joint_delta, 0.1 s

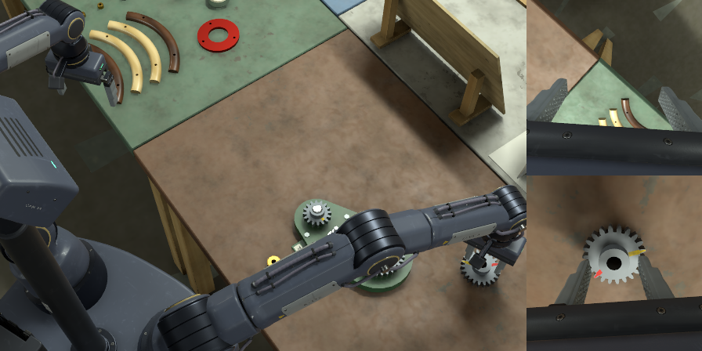R joints 29 61 -16 37 -2 71 -35, 561 -562 46, 0 0 -100, 0 100 0, 55. L joints -16 5 -22 105 -19 69 17, 383 300 251, 0 0 -100, -26 97 0, 108. Torso joints 537. Camera -258 -590 1569, 43 30 -85, 53 -85 -4

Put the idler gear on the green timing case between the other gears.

R503509501507500482501500
